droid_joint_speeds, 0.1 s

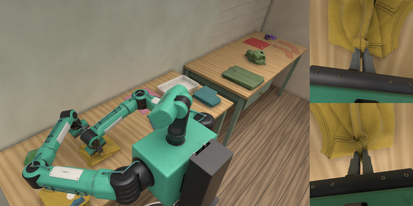R joints 87 -8 -99 88 79 -102 94, 480 128 881, 17 -32 -93, 1 -94 33, 6. L joints 76 35 -80 86 99 -83 -132, 620 131 882, -17 -32 -93, -1 95 -32, 6. Torso joints 594. Base. Camera -313 540 1946, 54 -57 -62, -69 -72 6

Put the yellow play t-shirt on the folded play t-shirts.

[-0.11, -0.22, -0.15, -0.33, -0.03, -0.06, -0.09, 0.96, -0.21, 0.08, 0.06, -0.07, 0.02, 0.17, -0.25, 0.97, 0.000, 0.000, 0.000, 0.00]
